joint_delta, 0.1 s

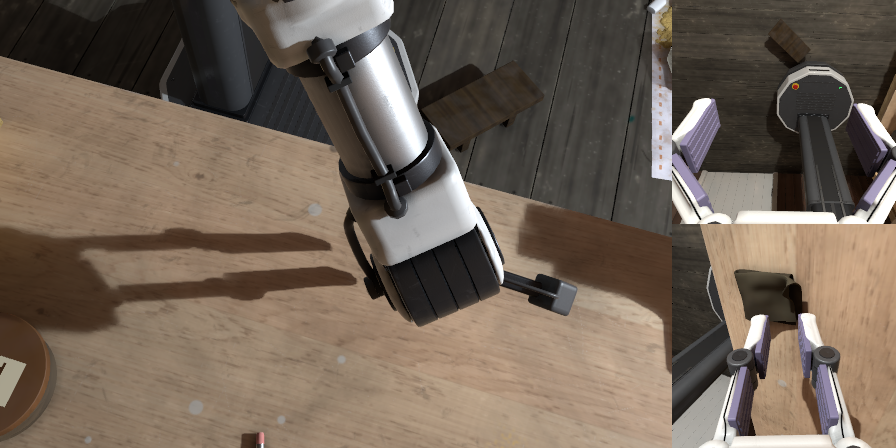R joints 113 64 75 -10 -48 -50, 398 -595 937, 0 42 -91, 0 -91 -42, 22. L joints 130 0 64 0 -66 0, 681 247 1249, 0 0 -100, 0 -100 0, 96. Torso joints 842. Camera 392 -875 1558, -13 41 -90, 95 30 0

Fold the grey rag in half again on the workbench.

R546493581370590632507 L501501501500501499500
